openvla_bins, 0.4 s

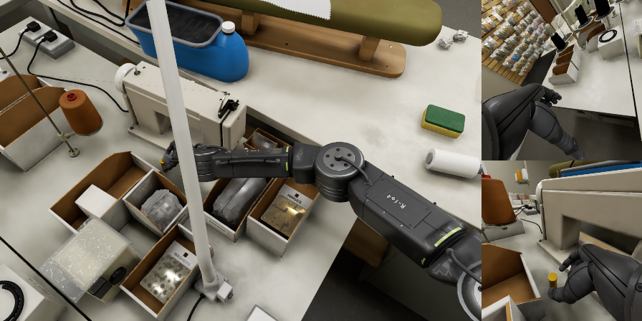R -203 -1 922, -64 43 64, -2 -84 55, 21, tips 13 16 105, 13 63 105, 5 37 62, -8 34 56, -18 33 50. L -79 446 352, -1 55 84, 98 -14 11, 81, tips 13 10 103, 18 -89 104, 3 -89 105, -11 -90 102, -24 -88 86. Camera 835, 2 -54 -84

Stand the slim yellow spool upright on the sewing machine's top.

122 131 136 128 128 128 65 128 128 128 128 128 128 128 128 128 128 128 128 128 128 128 128 128 128 128 128 128 255 128 128 128 128 128 128 128 128 128 128 128 128 128 128 128
